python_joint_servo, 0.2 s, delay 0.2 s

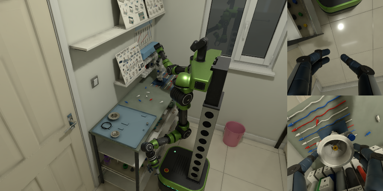R joints 37 60 61 -38 -105 -122, 584 -675 1026, 0 2 -100, 35 94 2, 84, tips 0 -49 145, 12 51 146, -12 52 146. L joints 58 -17 114 -40 -103 -86, 160 478 675, 0 0 -100, -94 35 0, 26, tips 0 22 146, 12 -21 146, -12 -21 146. Torso joints 518. Base. Camera -166 1298 1980, 37 -74 -56, -89 -45 0
right.servo_j([0.641, 1.053, 1.063, -0.671, -1.831, -2.134])
right.gripper.move(0.084)
right.move_thumb(0.000, -0.049, 0.145)
right.move_index(0.012, 0.051, 0.146)
right.move_middle(-0.012, 0.052, 0.146)
left.servo_j([1.011, -0.289, 1.996, -0.706, -1.804, -1.502])
left.gripper.move(0.026)
left.move_thumb(0.000, 0.022, 0.146)
left.move_index(0.012, -0.021, 0.146)
left.move_middle(-0.012, -0.021, 0.146)
torso.move(0.518)
base.move(0.000, 0.000, 0.000)

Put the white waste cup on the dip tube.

right.servo_j([0.641, 1.039, 1.063, -0.669, -1.821, -2.127])
right.gripper.move(0.052)
right.move_thumb(0.000, -0.032, 0.144)
right.move_index(0.012, 0.037, 0.147)
right.move_middle(-0.012, 0.037, 0.146)
left.servo_j([1.012, -0.289, 1.996, -0.706, -1.804, -1.503])
